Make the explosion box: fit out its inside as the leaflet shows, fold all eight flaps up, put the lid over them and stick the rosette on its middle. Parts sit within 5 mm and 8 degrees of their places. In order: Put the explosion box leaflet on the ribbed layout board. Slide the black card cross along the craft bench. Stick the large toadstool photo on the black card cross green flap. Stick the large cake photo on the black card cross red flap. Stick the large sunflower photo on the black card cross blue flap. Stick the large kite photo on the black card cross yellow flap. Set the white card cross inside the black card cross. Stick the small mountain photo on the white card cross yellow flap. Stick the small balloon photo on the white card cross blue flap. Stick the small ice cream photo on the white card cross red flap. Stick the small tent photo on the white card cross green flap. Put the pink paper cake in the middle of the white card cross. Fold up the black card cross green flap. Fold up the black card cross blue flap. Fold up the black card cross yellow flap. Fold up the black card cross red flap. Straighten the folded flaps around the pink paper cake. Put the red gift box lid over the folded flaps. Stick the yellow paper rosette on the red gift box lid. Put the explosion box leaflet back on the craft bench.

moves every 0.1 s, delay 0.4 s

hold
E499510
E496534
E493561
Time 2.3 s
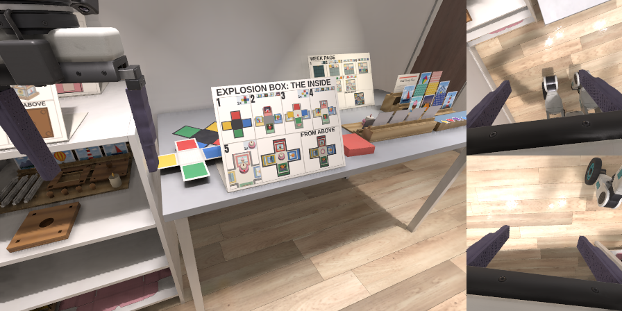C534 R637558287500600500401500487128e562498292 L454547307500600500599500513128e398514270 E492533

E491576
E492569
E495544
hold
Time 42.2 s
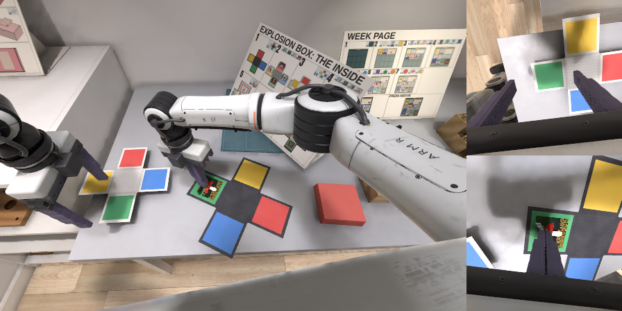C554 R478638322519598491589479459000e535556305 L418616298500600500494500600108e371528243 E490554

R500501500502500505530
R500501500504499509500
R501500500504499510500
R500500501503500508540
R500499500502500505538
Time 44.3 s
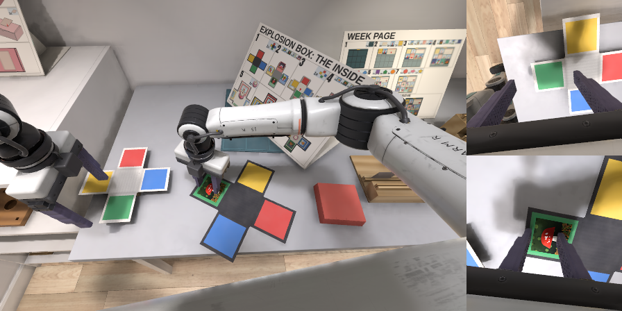C554 R482642320500600500591500459047e554558309 L418616298500600500494500600108e371528243 E490554

R529470498501508501500
R543470497501511501500
R552475495500512501500
R558480496500512501500
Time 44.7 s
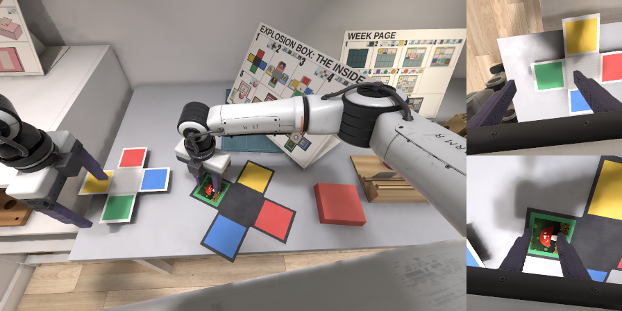C554 R483639320500600499591500458047e555557309 L418616298501600500494500600108e371528243 E490554

R560482496500513501500
R560484495500513501500
R559485494500513500500
R560486495500513500500e555484468
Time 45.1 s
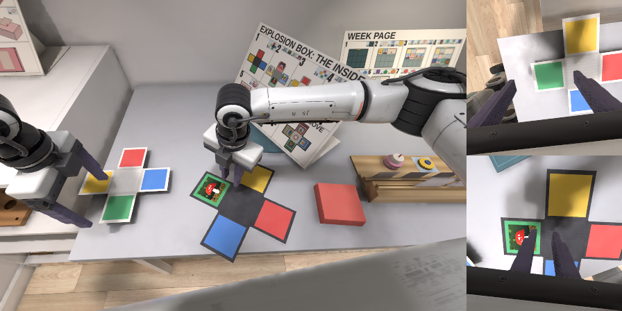C554 R502627319497600502583503444028e575552309 L418616298501600500494500600108e371528243 E490554

R561486496500513500500
R561486496500512500500
R561486496501512500500
R560485496501513500500
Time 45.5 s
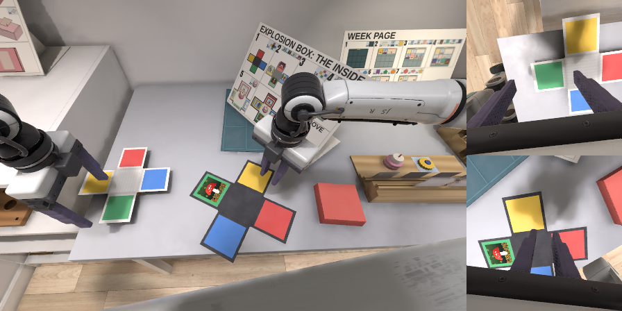C554 R528620317496600504570506429028e602547300 L418616298501600500494500600108e371528243 E490554

R559484496500513500500
R560485497501512500500
R561488496501512500500
R560490496501513500500
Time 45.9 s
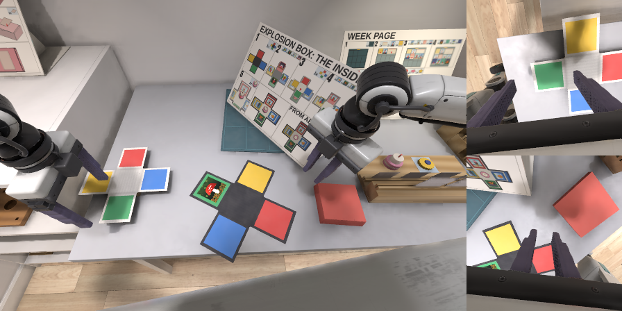C554 R555613315495600506555508417028e623541281 L418616298501600500494500600108e371528243 E490554

R560489498501513500500
R560488497501513500500e506493457
R559488496501513500500e503497461
R560490495502513500500e500497465
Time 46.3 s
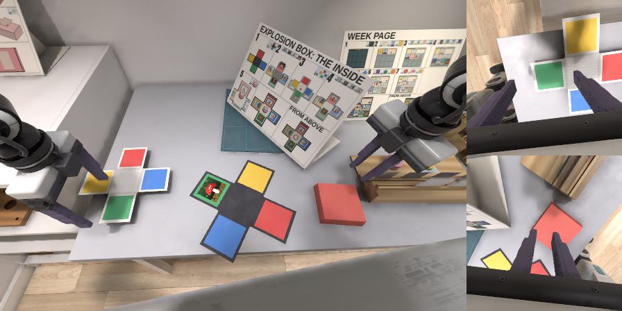C554 R581607314495599509538510408028e636536257 L418616298501600500494500600108e371528243 E490554

R561493495502512499500e499498470
R555496495501511499500
R546499496501510500500
R533505499501507499500
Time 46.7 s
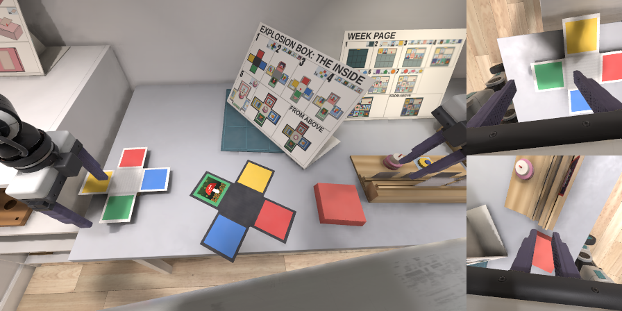C554 R607602312496599512519512403028e639532237 L418616298501600500494500600108e371528243 E490554

R520509501501505499500
R509507501
hold
hold
